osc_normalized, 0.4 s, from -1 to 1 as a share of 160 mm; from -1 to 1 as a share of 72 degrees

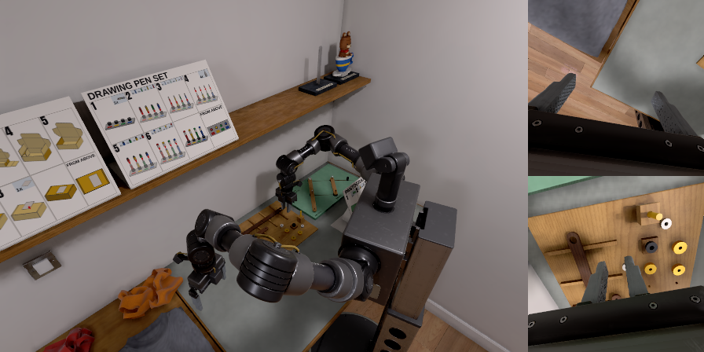R 528 -250 96, 0 -1 -100, -97 26 0, 26. L 447 449 360, 0 0 -100, 0 -100 0, 110. Base. Camera 7 826 1201, 42 -69 -59, -87 -49 -4

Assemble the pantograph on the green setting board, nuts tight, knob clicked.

[-0.002, 0.230, -0.139, 0.000, 0.000, 0.000, 0.54, 0.000, 0.000, 0.000, 0.000, 0.000, 0.000, -1.00, 0.000, 0.000, 0.000]
